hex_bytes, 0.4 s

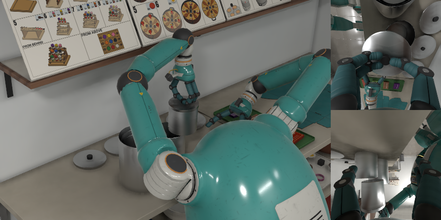R 234 1012 1731, -60 58 -55, 68 0 -74, 126, tips 0 -75 145, 12 74 147, -12 74 147. L 78 863 1677, 4 100 -5, -67 6 74, 12, tips 0 16 129, 12 -14 131, -12 -12 131. Base. Camera 1110, 1 47 88, 100 -1 0

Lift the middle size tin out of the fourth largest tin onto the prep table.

8008008008008008000008008008008008008008008008006B45AF83C81B7FA803FFF800800800800800800800800800800800800
